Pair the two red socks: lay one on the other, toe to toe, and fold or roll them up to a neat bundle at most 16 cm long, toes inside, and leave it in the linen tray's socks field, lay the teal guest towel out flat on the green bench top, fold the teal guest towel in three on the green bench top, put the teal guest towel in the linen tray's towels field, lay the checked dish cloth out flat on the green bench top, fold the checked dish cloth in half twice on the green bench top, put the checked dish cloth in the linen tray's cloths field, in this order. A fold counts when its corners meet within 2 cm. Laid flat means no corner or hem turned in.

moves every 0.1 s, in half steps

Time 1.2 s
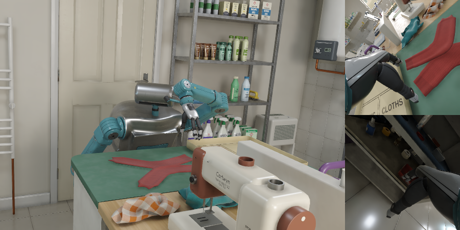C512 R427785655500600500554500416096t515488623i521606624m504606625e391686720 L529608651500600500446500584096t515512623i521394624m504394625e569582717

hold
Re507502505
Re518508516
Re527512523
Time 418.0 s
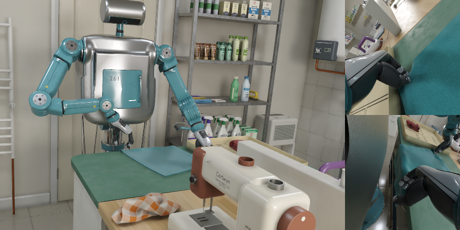C512 R450632673484595526598518493036t515521625i521572625m504573626e364583641 L546635636506600504439501579000t516468625i520452625m504455625e529591727

hold
R503488490
R503478479500498500500
R507476472500496500500
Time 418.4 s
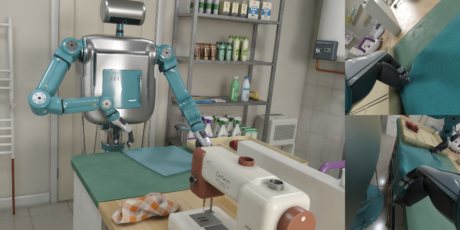C512 R450630670484595525598518494036t515521625i521572625m504573626e364582639 L546635636506600504439501579000t516468625i520452625m504455625e529591727

R509478469500496500500
R516480463495502497500
R520484459492506494500
R525486454490508493500
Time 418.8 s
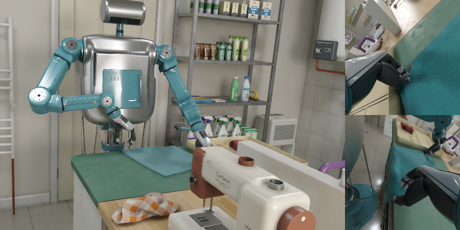C512 R453626663486596523598516492036t515521625i521572625m504573626e365579636 L546635636506600504439501579000t516468625i520452625m504455625e529591727

R527486449490510493500e510488485
R532484449490510493500
R532488449490512493500
R534490448489518495500
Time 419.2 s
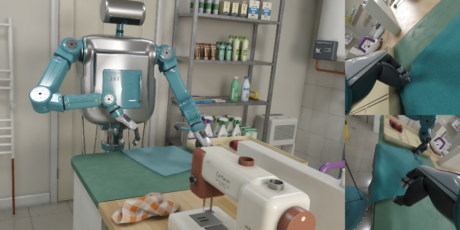C512 R460623650493599515598509482036t515521625i521572625m504573626e368577633 L546635636506600504439501579000t516468625i520452625m504455625e529591727

R537494447487526494500
R542494449487530494500
R548494452487530494500
R550494451487530496500
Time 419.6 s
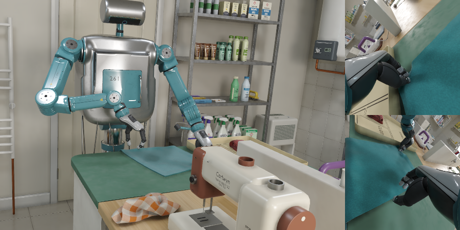C512 R470621639500600507592503461036t515521625i521572625m504573626e374580634 L546635636506600504439501579000t516468625i520452625m504455625e529591727

R551496449487530496500
R550496447486530493500
R549498446487528494500
R549502446492524498500e551496500
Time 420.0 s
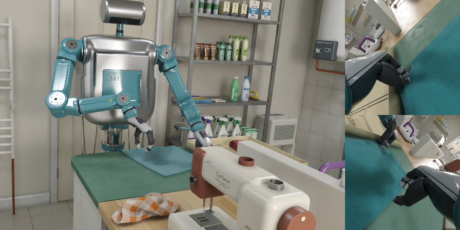C512 R480621627503600498582496442036t515521625i521572625m504573626e384582636 L546635636506600504439501579000t516468625i520452625m504455625e529591727

R550502444497518501500
R548502448499514502500
R544506450502514501500
R543512452502516501500
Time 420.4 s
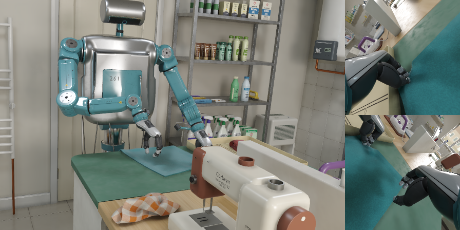C512 R490622615502600499574498433036t515521625i521572625m504573626e396579635 L546635636506600504439501579000t516468625i520452625m504455625e529591727

R544516455502516501500
R543520457499514502500
R542522456499514502500
R539522457502514501500
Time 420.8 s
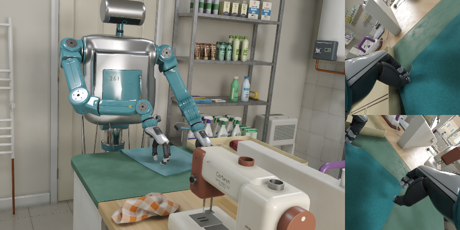C512 R499626606500600500566500425036t515521625i521572625m504573626e409576637 L546635636506600504439501579000t516468625i520452625m504455625e529591727

R538518458502514501500e556468505
R524512474
R507504490498504499500
hold
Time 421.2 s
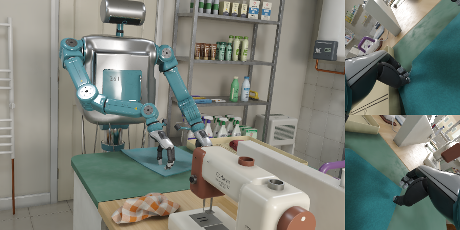C512 R503628601499600500562501422036t515521625i521572625m504573626e417572637 L546634636506600504439501579000t516468625i520452625m504455625e529591727

hold
R503510499
R504520502e504494500
R504524502
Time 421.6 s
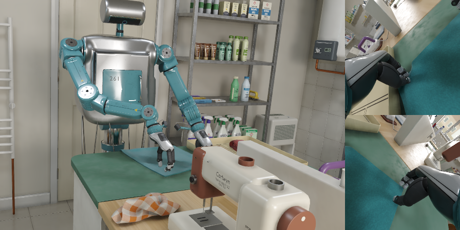C512 R503631601500600500562500422036t515521625i521572625m504573626e417572637 L546634636506600504439501579000t516468625i520452625m504455625e529591727

R503522499
R502514501e503498499
hold
hold
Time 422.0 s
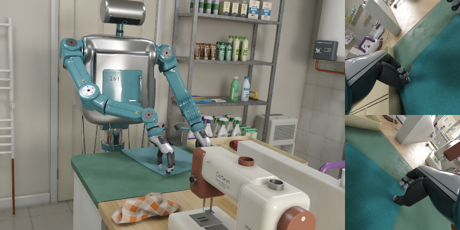C512 R503633601500600500562500422036t515521625i521572625m504573626e418571637 L546635636506600504439501579000t516468625i520452625m504455625e529591727

hold
R500502500
R500504500
R500506500
R503506499
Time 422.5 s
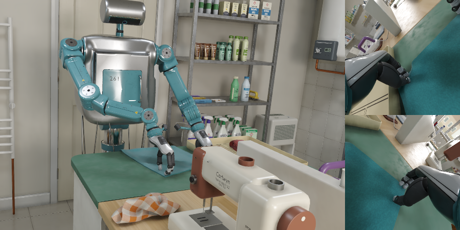C512 R503634601500600500562500422036t515521625i521572625m504573626e418571638 L546635636506600504439501579000t516468625i520452625m504455625e529591727

R502506501
R500506500
R500508500i500501500
R500506500500500500500
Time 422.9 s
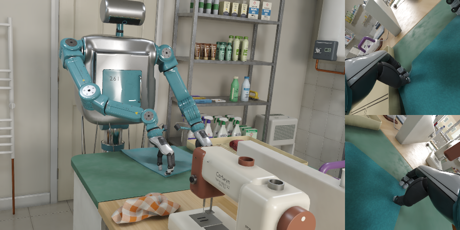C512 R503634601500600500562500422036t515521625i521572625m504572625e419571638 L546634636506600504439501579000t516468625i520452625m504455625e529591727

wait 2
Rt500506500i500496500m500495500
hold
Ri500496500m500495500
R498508499t500506500i500496500m500495500
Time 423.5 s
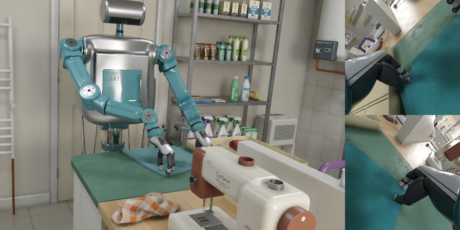C512 R504634601500600500562500422028t515524625i521568625m504568625e419571638 L546635636506600504439501579000t516468625i520452625m504455625e529591727

Rt500506500i500496500m500495500
Rt500506499i500496500m500495500
R498506499t500507499i500495500m500495500
Rt500506499m500495500
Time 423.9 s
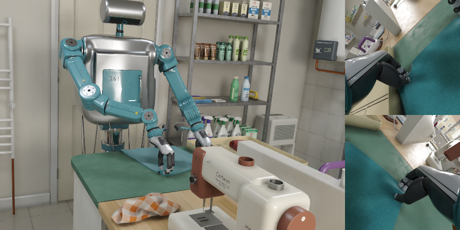C512 R504635601500600500562500422019t515529625i521564625m504562625e419571638 L546635636506600504439501579000t516468625i520452625m504455625e529591727

Ri500495500m500495500
Rt500504500i500495500m500495500
R498508499t500504500i500495500m500495500
Rt500505500i500495500m500495500
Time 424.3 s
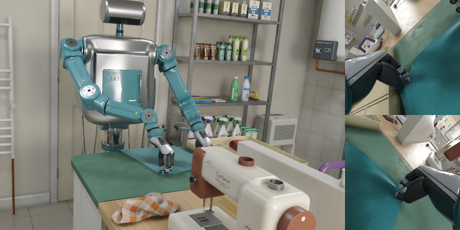C512 R504635601500600500562500422010t515533625i521559625m504557625e419571638 L546634636506600504439501579000t516468625i520452625m504455625e529591727

Rt500505500i500495500m500495500
Rt500506500i500495500m500494500
Rt501505500i500494500m500494500
Rt501501499i500494499m500498499
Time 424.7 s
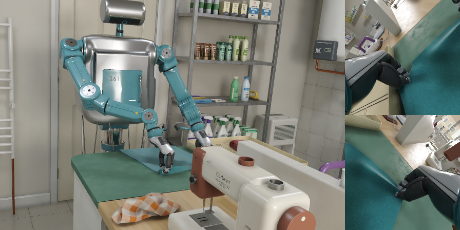C512 R504634601500600500562500422004t515535625i521554626m504553627e419571638 L546634636506600504439501579000t516468625i520452625m504455625e529591727

R497508501i500493499
Rt501511497m500495498
R497506501t501517496i499492497m500493498
Rt502522493i499490495m501492496
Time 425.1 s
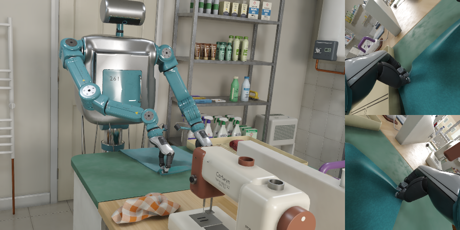C512 R504634601500600500562500422002t515534625i521550626m504552626e419571638 L546635636506600504439501579000t516468625i520452625m504455625e529591727

hold
R498508499t502522493m501492496
Ri498490496
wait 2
R498502499498500499500 L500500500500502500500
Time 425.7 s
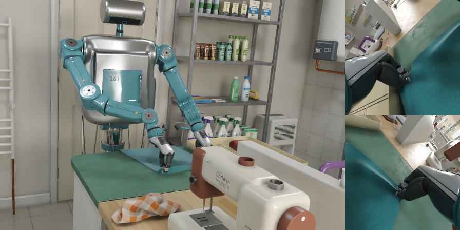C512 R504634601500600500562500422000t515535625i521550625m504551626e419571638 L546634636506600504439501579000t516468625i520452625m504455625e529591727

R496496498496502498500e491496491 L499496497497504501500
R495492496496504498500 L499492493496506500500
R497490492497504496500 L498490490494506499500
R495492491497502496500 L498490486494506499500t501484495
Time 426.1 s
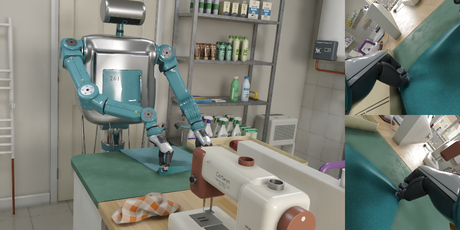C512 R503633600502600497560497420000t515535626i521550625m504551626e417571636 L546633634506600500442503582000t516465624i520457623m504454625e530591728

R495492491495502496500e491496491 L499492484496504500500
R493494488496504498500 L497496479496504500500
R491498482496506498500 L494498475496506500500
R487500480498506499500 L492500471496506500500
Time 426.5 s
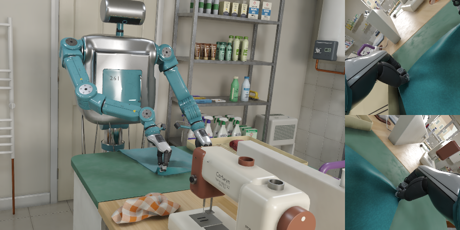C512 R501632597504600495558493419000t515535626i521550625m504551626e415570635 L545632630506600497445506584000t515464624i520456623m504454625e529590725

R484500479498504499500 L490500466497506501500
R481500475496504498500 L490498462497506501500
R480500472497506496500 L492496458496506500500i499507497
R481500471499506497500 L491500460496506500500
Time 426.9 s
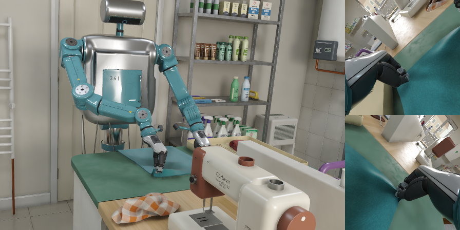C512 R497631592505600493554491417000t515535625i521550625m504551626e412571634 L543631621505600494449508586000t514463624i519456623m504456624e528589719

R505500507499498502500 L501502512502498501500
Li502505498m500498499
L506500516
Li502505497m500499499
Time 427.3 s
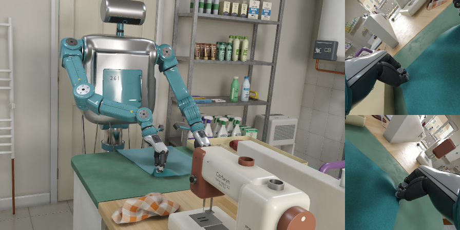C512 R499631593504600492556491417000t515535625i521550625m504551626e413571634 L543632624505600495448507585000t514462623i520455624m504454623e528589720

hold
hold
hold
hold
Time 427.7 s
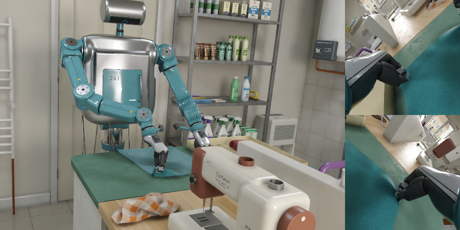C512 R498631593504600493556492417000t515535625i521550626m504551626e413571634 L543632624505600496448506585000t514461623i521455624m504454623e528589720

hold
hold
hold
hold
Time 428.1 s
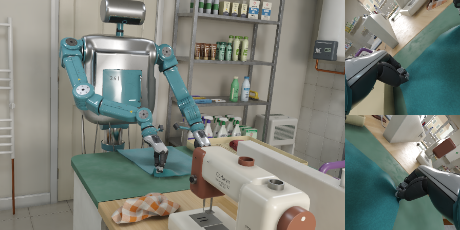C512 R498631593504600493556492417000t515535625i521550626m504551626e413571634 L543632624505600496448506585000t514461623i521455624m504454623e528589720

hold
hold
L503500504i499502499m500500499
L506498505502500501500t502495498i500495501m500493501
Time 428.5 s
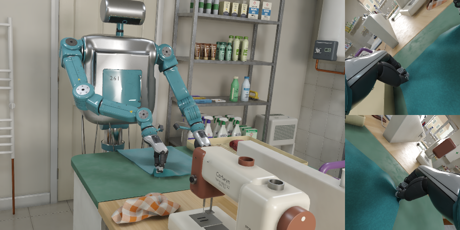C512 R498631593504600493556492417000t515535625i521550626m504551626e413571634 L544632624505600496448506585000t514461623i521455624m504454623e528589720

L507496504503500504500t501510501i501481503m500482503
L507496504503498504500t501520501i501474502m499477503
L506498505t500520501i501475500m500478501
L506498505501500503500i499483499m500486500
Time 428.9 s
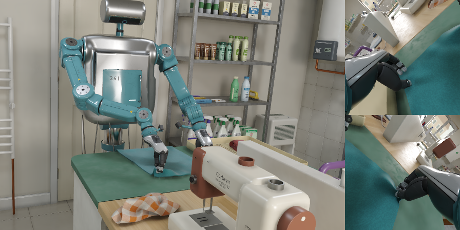C512 R498631593504600493556492417000t515535625i521550626m504551626e413571634 L545631625503600497447504585034t515479624i522430626m504429626e529589720

L506498505503500504500
L507496504
L507496504504498502500
L507496504503498504500
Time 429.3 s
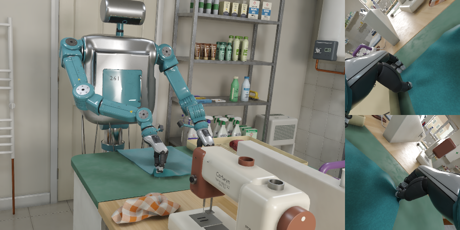C512 R498631593504600493556492417000t515535625i521550626m504551626e413571634 L546630626501600500446501584042t515482624i521425625m504425626e530588720

hold
hold
hold
hold
hold
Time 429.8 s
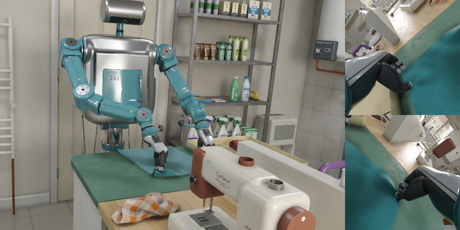C512 R498631593504600493556492417000t515535625i521550626m504551626e413571634 L547630626500600500446500584042t515482624i521425625m504425626e531588720

L502508501
L503514499
L503516499
L504514500
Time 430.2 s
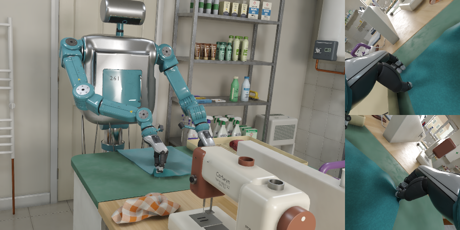C512 R498631593504600493556492417000t515535625i521550626m504551626e413571634 L547633626500600500446500584042t515482624i521425625m504425626e530588720

L503510499502500501500
hold
hold
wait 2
L500504500
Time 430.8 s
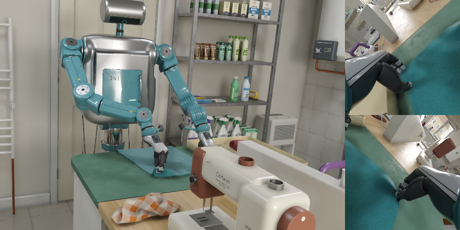C512 R498631593504600493556492417000t515535625i521550626m504551626e413571634 L548634626500600501446499584042t515482624i521425625m504425626e530588719

L500508500
L500510500
L500508500
L499510502m500499500
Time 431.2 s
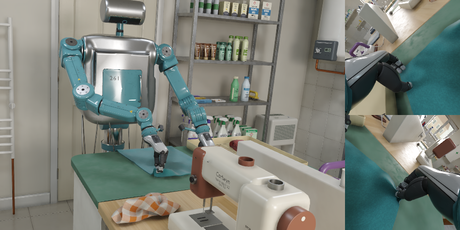C512 R498631593504600493556492417000t515535625i521550626m504551626e413571634 L548635626500600500446500584042t515482624i521425625m504425625e530588719

Li501500500
Lt501499500m500499500
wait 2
Lt500495500i500505500m500504500
hold
Lm500505500
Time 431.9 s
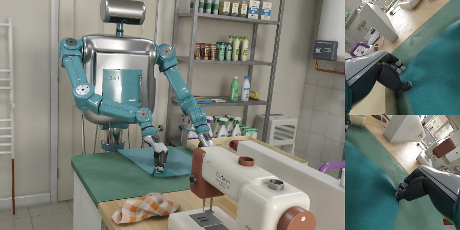C512 R498631593504600493556492417000t515535625i521550626m504551626e413571634 L548635626500600500446500584040t515481624i521426625m504427625e530588719

Lt500496500i500505500m500505500
Lt500496500i500505500
Lt500496500i500505500m500504500
Lt500495500i500505500m500504500
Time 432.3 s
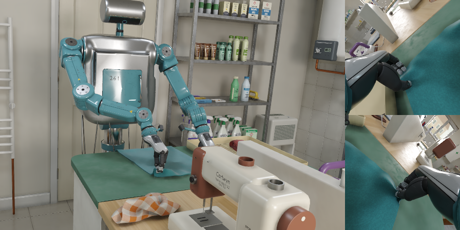C512 R498631593504600493556492417000t515535625i521550626m504551626e413571634 L548635626500600500446500584031t515478624i521432625m504432625e530588719

Lt501495500i500505500m500504500
Lt501495500i500505500m500504500
Lt501494500i500506500m500504500
Lt500494500i500506500m500504501
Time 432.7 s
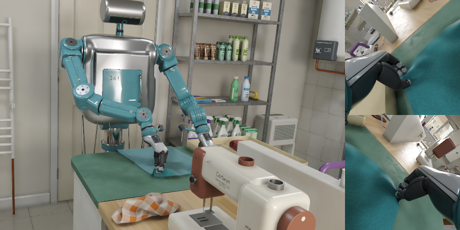C512 R498631593504600493556492417000t515535625i521550626m504551626e413571634 L548635626500600500446500584022t515474625i521437626m504437625e530588719

Lt500494500i500506500m500504501
Lt500494499i500506499m500505500
Lt500493500i500507500m500506500
Lt500493500i500506500m500505500
